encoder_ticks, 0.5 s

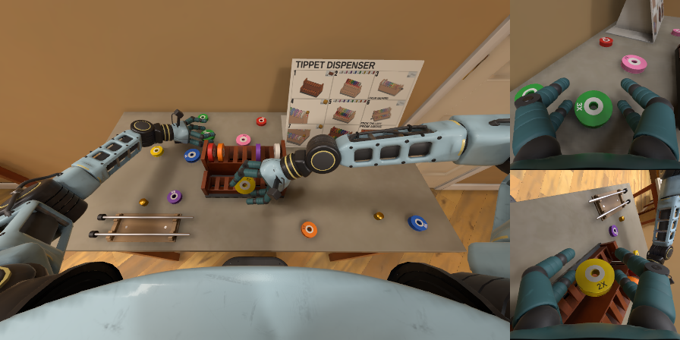R joints 99 47 -118 129 108 -21 -4, 329 29 114, -6 78 -63, 44 58 68, 54, tips 19 -35 131, 19 35 131, -19 35 131, -19 -36 131. L joints 47 46 -60 65 136 -45 3, 623 197 34, 45 -79 -41, -87 -50 0, 70, tips 19 43 131, 19 -43 131, -19 -43 131, -19 43 131. Torso joints 706. Base. Head 0 58. Camera 123 0 541, 53 0 -85, 0 -100 0
3173,2583,706,3520,3271,1807,2006,54,19,-35,131,19,35,131,-19,35,131,-19,-36,131,2583,2573,1368,2783,3597,1542,2084,70,19,43,131,19,-43,131,-19,-43,131,-19,43,131,706,0,0,2048,2049,2709

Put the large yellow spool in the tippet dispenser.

3217,2528,754,3477,3258,1703,1851,54,19,-35,132,19,36,131,-19,29,130,-19,-27,130,2584,2574,1368,2785,3597,1542,2086,70,19,43,131,19,-43,131,-19,-43,131,-19,44,131,705,0,0,2048,2049,2709
